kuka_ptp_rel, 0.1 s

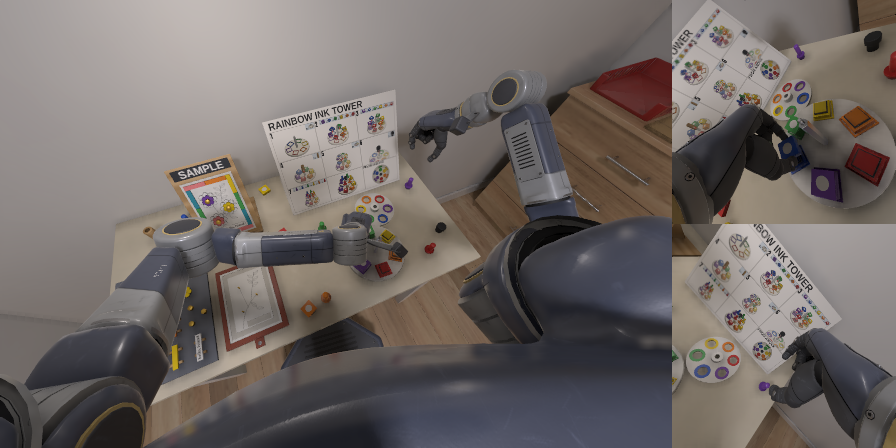R joints 72 61 -58 91 71 -83 -21, 501 -377 223, 0 1 -100, 91 42 0, 30, tips 15 16 124, 15 78 125, 7 44 74, -10 40 66, -22 39 59. L joints -7 57 -95 92 19 -76 77, 360 -166 67, 3 -2 -100, -87 49 -3, 17, tips 15 -23 124, 15 -65 125, 6 -44 63, -10 -42 56, -22 -41 51. Torso joints 617. Base. Head -15 60. Camera 98 -20 661, 48 -13 -87, -26 -96 0

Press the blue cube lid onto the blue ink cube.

R: GRIP(30.8)
L: PTP_REL {A1 0.64, A2 -0.43, A3 -0.60, A4 0.12, A5 -0.51, A6 0.39, A7 0.09}
L: GRIP(1.8)
